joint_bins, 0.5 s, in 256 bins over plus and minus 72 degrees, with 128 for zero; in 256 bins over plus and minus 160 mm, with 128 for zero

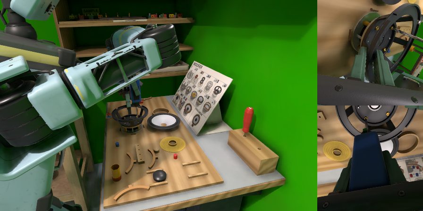R joints 126 4 -94 98 -90 91 -66, 439 45 221, 27 -9 -96, 35 94 1, 42. L joints 88 51 -77 96 -60 72 14, 448 162 99, -27 -66 -70, -26 -65 71, 14. Torso joints 456. Base. Camera 72 -657 505, 52 75 -42, 81 -58 -3

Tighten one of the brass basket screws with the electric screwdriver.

128 128 128 128 128 128 128 74 128 128 128 128 128 128 128 0 128 128 128 128
